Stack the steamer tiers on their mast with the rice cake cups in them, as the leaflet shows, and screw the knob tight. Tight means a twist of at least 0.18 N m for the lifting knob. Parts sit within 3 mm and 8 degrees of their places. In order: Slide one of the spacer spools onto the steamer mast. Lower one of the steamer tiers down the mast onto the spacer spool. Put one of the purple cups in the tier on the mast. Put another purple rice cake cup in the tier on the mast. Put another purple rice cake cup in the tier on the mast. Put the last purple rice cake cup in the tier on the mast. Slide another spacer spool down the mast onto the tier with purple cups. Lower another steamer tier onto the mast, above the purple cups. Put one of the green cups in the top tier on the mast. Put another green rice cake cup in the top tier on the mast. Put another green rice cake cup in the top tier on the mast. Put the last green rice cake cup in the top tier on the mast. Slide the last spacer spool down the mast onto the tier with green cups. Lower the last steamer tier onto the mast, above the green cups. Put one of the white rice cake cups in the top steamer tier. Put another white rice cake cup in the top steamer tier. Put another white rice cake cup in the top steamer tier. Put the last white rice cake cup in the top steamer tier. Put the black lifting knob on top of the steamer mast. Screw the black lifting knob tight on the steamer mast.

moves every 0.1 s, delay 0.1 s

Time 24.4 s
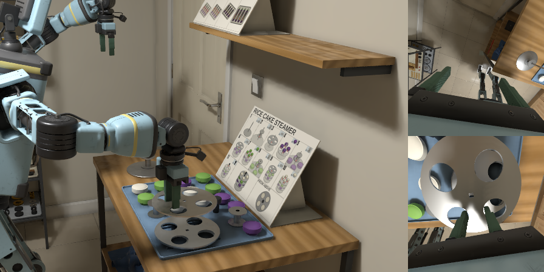C519 R479662568500600500551500414037e415601527 L397589773500600500548500412110e329569779

R484485550
R484485550500498500500
R483485550501497500500
R483485550e520488519
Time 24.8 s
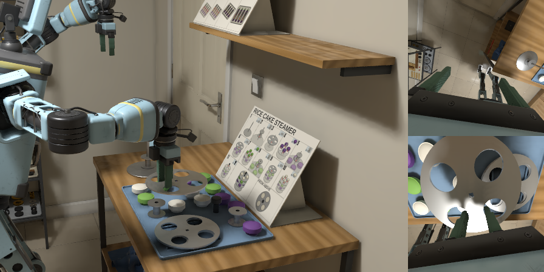C519 R473657587501600500553499415037e420599531 L397589773500600500548500412110e329569779

R484484550501498500500
R484483550500497500500
R483484549500497500500
R484483549
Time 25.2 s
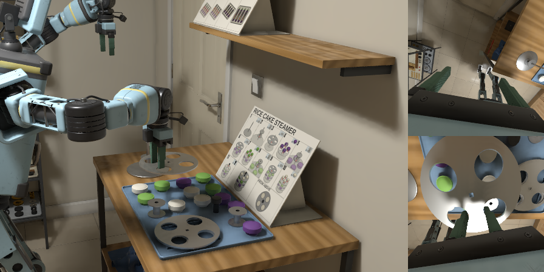C519 R465650612500600500557500418037e432593544 L397590773500600500548500412110e329569779

R484484549501498500500e521484534
R484484550500497500500e520481537
R484484550
R484485551501498499500
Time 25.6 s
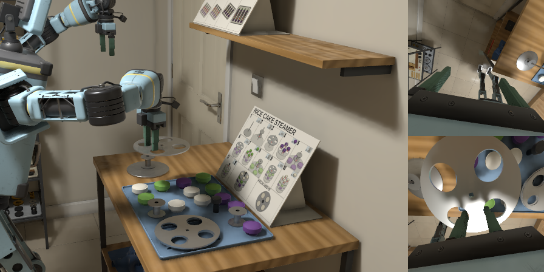C519 R459644630500600500559500420037e439588556 L397590773500600500548500412110e329570779

R483489551501497499500
R483490551
R484492551501498500500e509489550
R484495551501498500500e506490549
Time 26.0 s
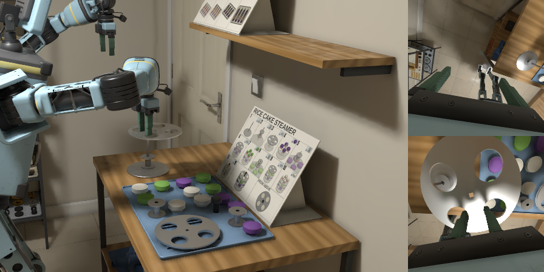C519 R451639652501600500562500421037e445583575 L397589773500600500548500412110e329569779

R485499546500498499500e503493546
R486502540500498499500
R491506529
R495510517
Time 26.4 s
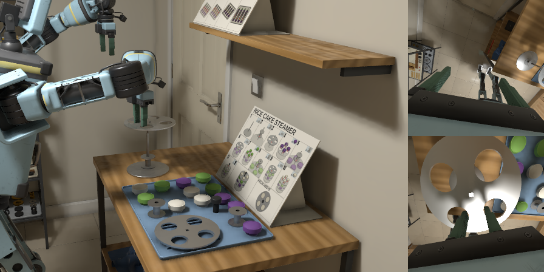C519 R445638673501600500564499423037e447579595 L397589773500600500548500412110e329569779

R498506507501500500500
hold
hold
hold
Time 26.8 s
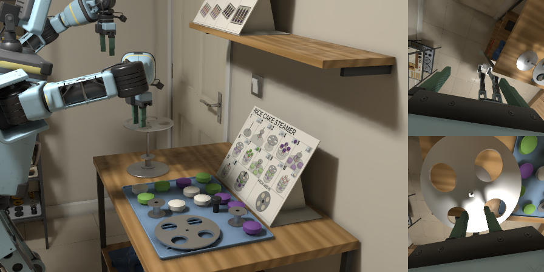C519 R443641677501600500564500423037e447581600 L397589773500600500548500412110e329569779

hold
hold
hold
R500504500
R499509500
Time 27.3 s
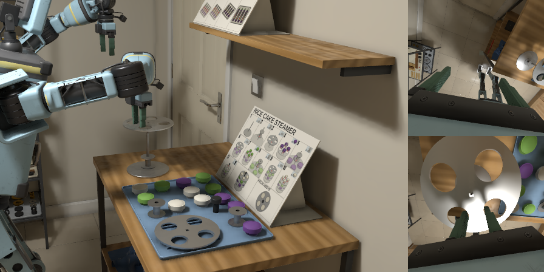C519 R443641677501600500564500424037e447581600 L397589773500600500548500412110e329569779

R499510500500499500500
R500509500
R500509500
R500509500
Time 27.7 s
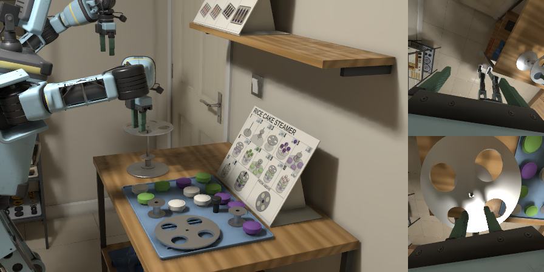C519 R443645677500600500565500424037e447583600 L397589773500600500548500412110e329569779

R500509500
R500508500
R500504500
hold
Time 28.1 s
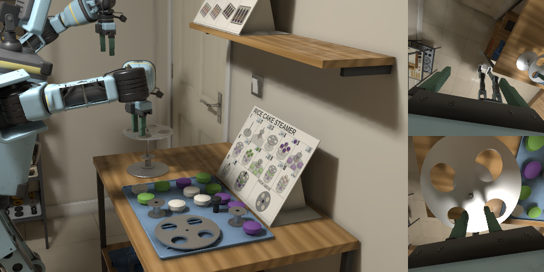C519 R443649677500600500565500424037e448585600 L397590773500600500548500412110e329569779

hold
hold
R501509500
R500520500
R501530501501501499500
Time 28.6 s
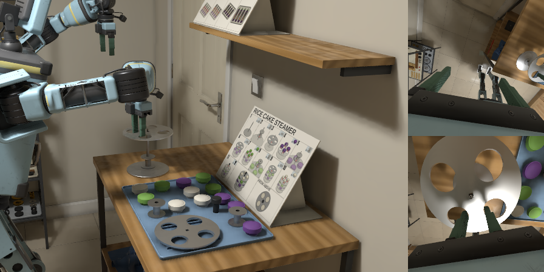C519 R443651677500600500565500424037e448586600 L397589773500600500548500412110e329569779

R501534501e502514504
R501534501500501500500e502514505
R501530501e501514505
R501523500
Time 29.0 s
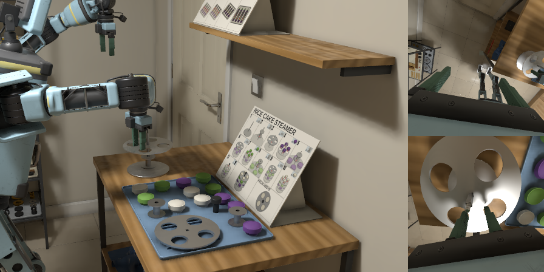C519 R443665677500600500564500423037e449592602 L397590773500600500548500412110e329570779

R501514500
R501507500
hold
hold
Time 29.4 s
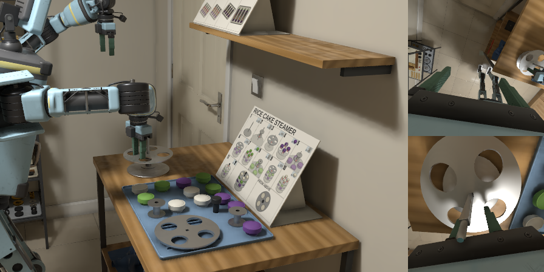C519 R443672677500600500564500423037e449596603 L397589773500600500548500412110e329569779

R501500500500501500515
hold
R500500500
hold
